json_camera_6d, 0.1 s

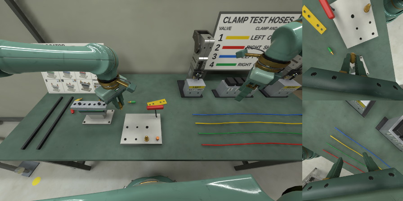R 371 -30 416, 1 64 77, 65 -59 48, 61. L -140 18 446, 0 64 77, -59 62 -51, 15. Base. Camera 502, 0 -64 -77
{"right": {"position": [0.371, -0.030, 0.416], "rotation": [-0.758, -0.499, 0.420, 0.652, -0.586, 0.481], "gripper": 0.061}, "left": {"position": [-0.140, 0.018, 0.446], "rotation": [0.807, 0.455, -0.377, -0.590, 0.623, -0.513], "gripper": 0.015}, "base": [0.000, 0.000, 0.000]}

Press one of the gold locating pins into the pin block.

{"right": {"position": [0.371, -0.030, 0.416], "rotation": [-0.758, -0.500, 0.420, 0.653, -0.586, 0.480], "gripper": 0.061}, "left": {"position": [-0.180, -0.004, 0.447], "rotation": [0.951, 0.242, -0.193, -0.309, 0.731, -0.608], "gripper": 0.000}, "base": [0.000, 0.000, 0.000]}
